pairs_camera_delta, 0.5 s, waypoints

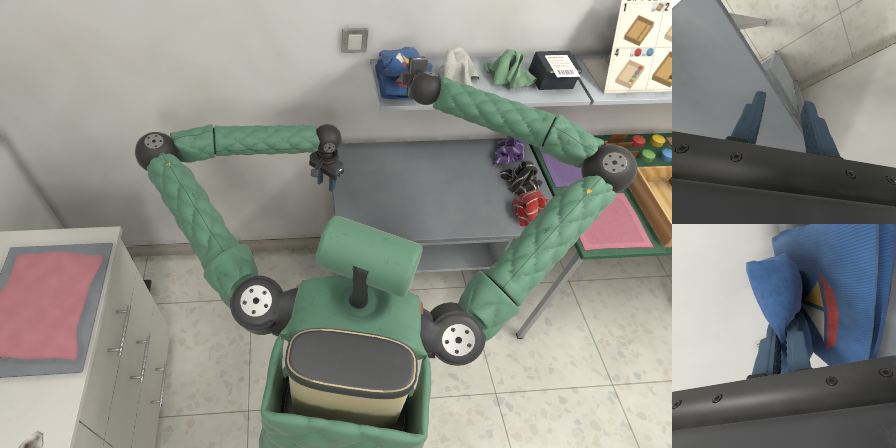R 229 -478 1529, -9 -52 85, 0 85 52, 8. L -34 -138 1691, -3 61 79, -79 -50 35, 40. Base. Camera 2120, 3 -61 -79

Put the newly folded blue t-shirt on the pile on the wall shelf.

R: position x=+0 y=+22 z=+17 rotation rx=+1.0 ry=-0.1 rz=+0.1 grip=-4 | L: position x=+0 y=+0 z=+0
